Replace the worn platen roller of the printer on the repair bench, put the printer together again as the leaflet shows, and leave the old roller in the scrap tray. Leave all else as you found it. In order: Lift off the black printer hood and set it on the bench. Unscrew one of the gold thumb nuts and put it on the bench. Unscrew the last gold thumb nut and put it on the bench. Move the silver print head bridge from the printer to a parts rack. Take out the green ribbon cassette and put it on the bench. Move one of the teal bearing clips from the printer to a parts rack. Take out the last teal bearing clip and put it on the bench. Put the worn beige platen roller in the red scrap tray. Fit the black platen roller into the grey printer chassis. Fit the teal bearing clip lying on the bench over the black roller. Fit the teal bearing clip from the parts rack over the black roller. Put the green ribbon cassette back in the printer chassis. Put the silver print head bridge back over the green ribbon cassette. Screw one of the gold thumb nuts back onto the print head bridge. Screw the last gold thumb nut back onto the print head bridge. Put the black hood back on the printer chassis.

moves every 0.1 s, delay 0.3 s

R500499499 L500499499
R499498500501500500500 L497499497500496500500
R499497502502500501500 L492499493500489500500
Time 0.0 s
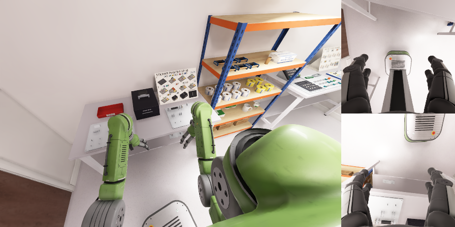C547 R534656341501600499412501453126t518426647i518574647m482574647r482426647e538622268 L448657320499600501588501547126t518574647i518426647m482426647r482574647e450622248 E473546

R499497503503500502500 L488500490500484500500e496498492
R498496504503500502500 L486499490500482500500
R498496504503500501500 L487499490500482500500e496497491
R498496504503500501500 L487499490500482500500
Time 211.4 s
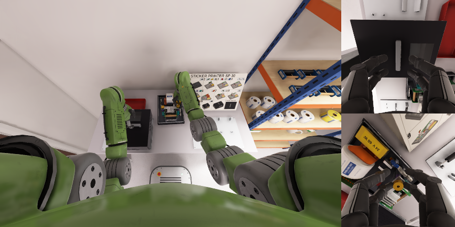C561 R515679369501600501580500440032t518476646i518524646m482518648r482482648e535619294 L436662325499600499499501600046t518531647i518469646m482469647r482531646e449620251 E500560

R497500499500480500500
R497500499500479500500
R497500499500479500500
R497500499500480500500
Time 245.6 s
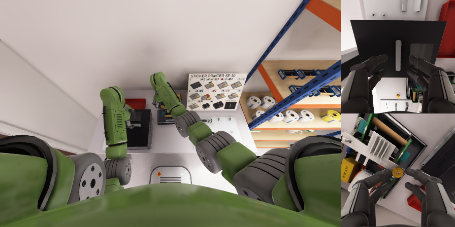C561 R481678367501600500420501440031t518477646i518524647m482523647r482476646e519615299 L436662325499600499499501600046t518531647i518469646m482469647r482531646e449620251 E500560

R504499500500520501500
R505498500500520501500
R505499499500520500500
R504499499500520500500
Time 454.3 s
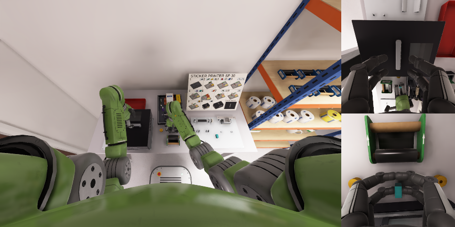C561 R503706327501598479400501499000t518490627i518501627m482513630r482487630e536639270 L436661325499600499499501600046t518531647i518469646m482469647r482531646e449619252 E500560

hold
hold
hold
hold
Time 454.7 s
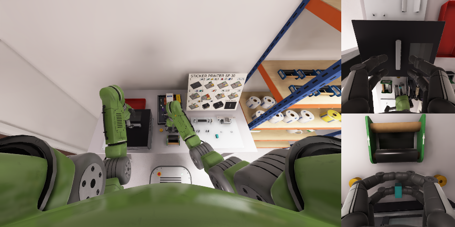C561 R503706327501598479400501499000t518490627i518501627m482513630r482487630e536639270 L436661325499600499499501600046t518531647i518469646m482469647r482531646e449619251 E500560

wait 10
R500498499t500508495i500487490m500479486r500522486
Rt500502498i500497496m500488492r500513492
Rt500493502i500512502m500501498r500499498
Rt500490504i500519504m500507501r500492501
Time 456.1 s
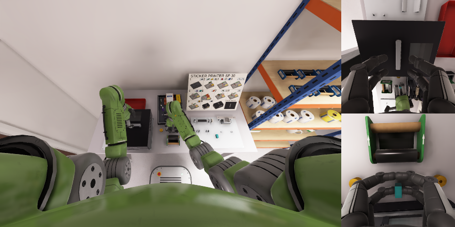C561 R503706327501598479400501498000t518490627i518501627m482513630r482487630e536639270 L436661325499600499499501600046t518531647i518469646m482469647r482531646e449619251 E500560

Rt500491503m500508501r500491501
Rm500508501r500492501
Rm500503500r500497500
hold
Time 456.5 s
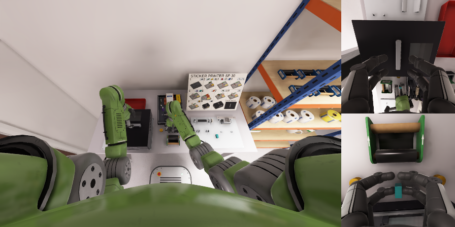C561 R503706327501598479400501498010t518484629i518510628m482515629r482485630e536639270 L436661325499600499499501600046t518531647i518469646m482469647r482531646e449619251 E500560

Rm500499500r500501500
hold
hold
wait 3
R500492499
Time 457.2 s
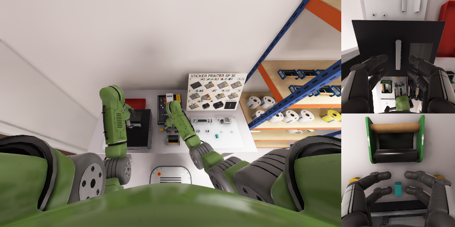C561 R503706327501598479400501498024t518480631i518520631m482521630r482479630e536639270 L436661325499600499499501600046t518531647i518469646m482469647r482531646e449619251 E500560

R500484499
R501480499500499500500
R503481498
R504481499499500500500
R506482499
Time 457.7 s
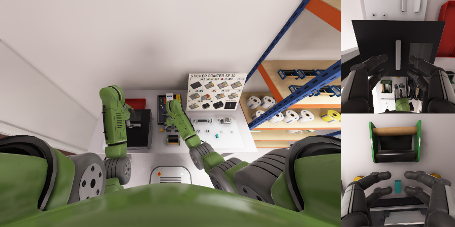C561 R503702327501598479400501498024t518480631i518520631m482521630r482479630e536638270 L436661325499600499499501600046t518531647i518469646m482469647r482531646e449619251 E500560

R507481499
R507482498
R504488499
R502495499
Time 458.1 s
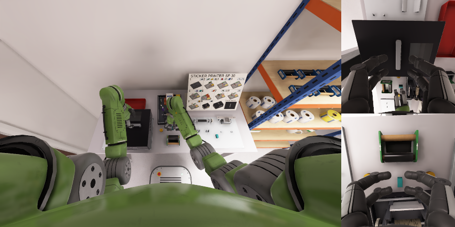C561 R505694327501598478400500498024t518480631i518520631m482521630r482479630e537637270 L436661325499600499499501600046t518531647i518469646m482469647r482531646e449619252 E500560

hold
hold
R515497502502492501500t500497500i500503500m500503500r500497500 L513500505t500497500i500502500m500503500r500498500
R529494504503485502500t500491500i500509500m500508500r500492500 L525502511t500495500i500504500m500505500r500495500
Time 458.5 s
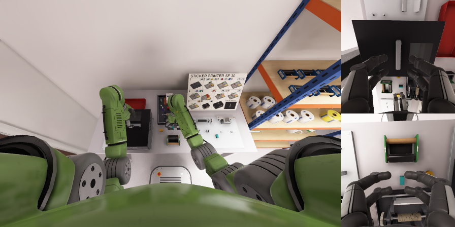C561 R506690327501598478400501498024t518480631i518520631m482521630r482479630e537636269 L436661325499600499499501600046t518531647i518469646m482469647r482531646e449619252 E500560

R537492505504481503500t500487502i500514503m500513503r500487503 L532503513t500495500i500504500m500505500
R537492505504481503500t500490503 L533504513t500495500i500504500m500505500r500495500
R535493505504481503500m500507503 L532505515500499500500i500504500m500504500r500496500
R534493506503481502500 L531506517t500496499i500505499m500506498r500495499
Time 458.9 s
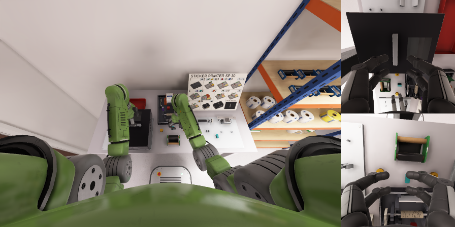C561 R514688328502598481401499485036t518474631i518525631m482525630r482474631e540636268 L442662328499600499499501600039t518527647i518471646m482472647r482528646e450620253 E500560

R533493506503480502500 L530507517501499500500t500487496i500519494m500520493r500481494
R531493507503480502500 L529507518t500499500i500502500m500502500r500498500
R527495508503480501500 L529506517501499499500t500504501i500496502m500494502r500504502
R524497509503480501500 L530506517t500507502i500492503r500509503
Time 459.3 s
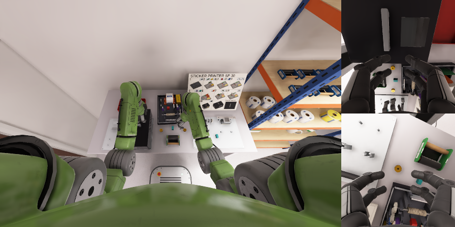C561 R527686331501599487409496458052t518466634i518534634m482534634r482466633e544635265 L455664335498600499498501600028t518522646i518477646m482479646r482522646e451622260 E500560

R522500508503480501500 L531506516500499499500m500495501
R522500508503480500500 L530506516501499500500
R521500508503480500500 L530505516501499500500
R521499509503480501500 L531506516
